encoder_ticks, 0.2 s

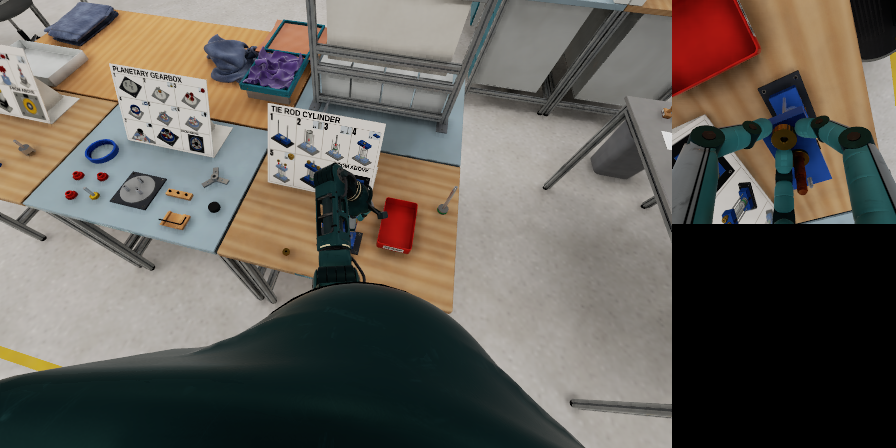R joints -15 25 73 -38 -85 -110, 546 57 958, 0 0 -100, -55 83 -1, 27, tips 0 -23 152, 19 11 152, -19 11 151. Torso joints 842. Base. Camera 95 14 1720, 48 11 -87, 21 -98 0
1873,2337,2882,1615,1079,802,27,0,-23,152,19,11,152,-19,11,151,842,0,0,2048

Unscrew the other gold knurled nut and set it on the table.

1873,2338,2880,1615,1079,802,41,0,-28,153,26,15,152,-24,14,153,842,0,0,2048
